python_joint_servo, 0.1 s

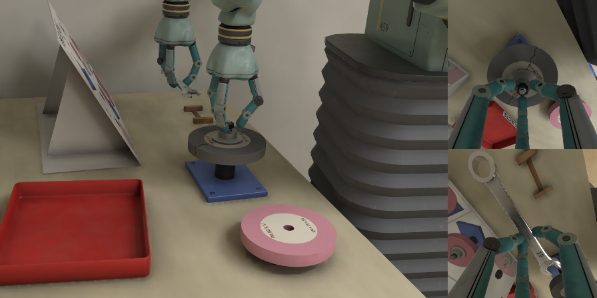R joints 87 50 -91 104 -126 106 71, 488 -272 123, 0 0 -100, -64 77 0, 9, tips 0 -5 145, 24 12 146, -5 3 145. L joints 104 11 -112 111 -106 80 -107, 406 -4 128, 0 0 -100, -100 1 0, 29, tips 0 22 146, 19 -11 146, -19 -11 147. Torso joints 427. Base. Camera 590 954 493, -17 -90 -40, -99 16 6
right.servo_j([1.519, 0.873, -1.592, 1.820, -2.205, 1.846, 1.244])
right.gripper.move(0.009)
right.move_thumb(0.000, -0.005, 0.145)
right.move_index(0.024, 0.012, 0.146)
right.move_middle(-0.005, 0.003, 0.145)
left.servo_j([1.818, 0.187, -1.956, 1.930, -1.850, 1.388, -1.874])
left.gripper.move(0.029)
left.move_thumb(0.000, 0.022, 0.146)
left.move_index(0.019, -0.011, 0.146)
left.move_middle(-0.019, -0.011, 0.147)
torso.move(0.427)
base.move(0.000, 0.000, 0.000)

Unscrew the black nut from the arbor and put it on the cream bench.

right.servo_j([1.521, 0.872, -1.592, 1.820, -2.205, 1.848, 1.243])
right.gripper.move(0.015)
right.move_thumb(0.000, 0.015, 0.131)
right.move_index(-0.005, -0.003, 0.128)
right.move_middle(0.022, -0.013, 0.122)
left.servo_j([1.850, 0.175, -1.995, 1.930, -1.807, 1.335, -2.404])
left.gripper.move(0.020)
left.move_thumb(0.000, 0.018, 0.146)
left.move_index(0.015, -0.009, 0.146)
left.move_middle(-0.014, -0.008, 0.146)
